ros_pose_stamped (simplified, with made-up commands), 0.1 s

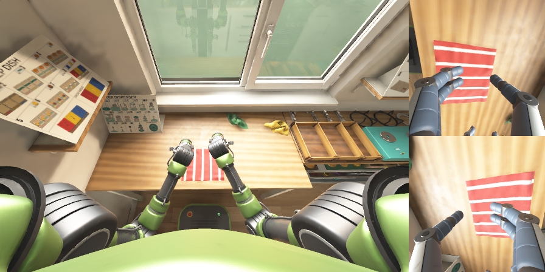R 489 -76 956, 20 -4 -98, -98 5 -20, 48, tips 0 -33 146, 12 32 146, -12 32 146. L 450 101 954, 18 4 -98, 98 3 19, 47, tips 0 32 146, 12 -33 147, -12 -32 147. Base. Head 0 58. Camera 101 0 1708, 53 0 -85, 0 -100 0
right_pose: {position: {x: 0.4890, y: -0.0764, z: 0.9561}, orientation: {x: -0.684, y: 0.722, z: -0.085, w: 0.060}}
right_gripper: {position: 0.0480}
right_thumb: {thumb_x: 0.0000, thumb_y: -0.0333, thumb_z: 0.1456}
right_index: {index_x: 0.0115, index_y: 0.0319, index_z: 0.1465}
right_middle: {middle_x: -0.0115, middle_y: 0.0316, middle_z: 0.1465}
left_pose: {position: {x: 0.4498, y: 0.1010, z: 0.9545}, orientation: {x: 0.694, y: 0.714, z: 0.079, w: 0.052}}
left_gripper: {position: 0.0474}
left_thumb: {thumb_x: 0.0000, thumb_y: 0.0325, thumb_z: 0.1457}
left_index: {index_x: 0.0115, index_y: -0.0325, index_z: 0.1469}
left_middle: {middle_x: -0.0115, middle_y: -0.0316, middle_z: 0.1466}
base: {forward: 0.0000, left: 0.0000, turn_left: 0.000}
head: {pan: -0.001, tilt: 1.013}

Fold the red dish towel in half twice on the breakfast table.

right_pose: {position: {x: 0.4903, y: -0.0785, z: 0.9529}, orientation: {x: -0.687, y: 0.706, z: -0.141, w: 0.102}}
right_gripper: {position: 0.0389}
right_thumb: {thumb_x: 0.0000, thumb_y: -0.0303, thumb_z: 0.1456}
right_index: {index_x: 0.0115, index_y: 0.0299, index_z: 0.1464}
right_middle: {middle_x: -0.0115, middle_y: 0.0296, middle_z: 0.1465}
left_pose: {position: {x: 0.4440, y: 0.0993, z: 0.9503}, orientation: {x: 0.703, y: 0.693, z: 0.132, w: 0.091}}
left_gripper: {position: 0.0410}
left_thumb: {thumb_x: 0.0000, thumb_y: 0.0295, thumb_z: 0.1458}
left_index: {index_x: 0.0115, index_y: -0.0295, index_z: 0.1469}
left_middle: {middle_x: -0.0115, middle_y: -0.0286, middle_z: 0.1466}
base: {forward: 0.0001, left: -0.0001, turn_left: 0.000}
